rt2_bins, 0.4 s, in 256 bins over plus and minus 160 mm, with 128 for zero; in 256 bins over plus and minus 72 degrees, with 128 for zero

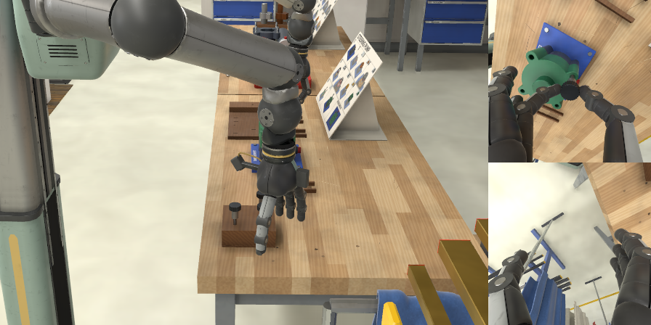R 476 -335 190, 1 2 -100, 43 90 3, 122, tips 0 -71 144, 23 69 147, 0 69 147, -23 69 147. L 548 449 166, -10 -4 -99, 92 39 -10, 22, tips 0 22 145, 23 -77 145, 0 -18 147, -23 -78 145. Base. Camera 415 -1407 806, 0 91 -41, 100 1 1

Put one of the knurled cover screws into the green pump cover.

0 128 128 128 128 128 128 7 128 128 128 128 128 128 128 128 128 128 128 128 128 129 120 128 128 128 240 128 128 128 128 128 128 128 128 128 128 128 128 128 128 128
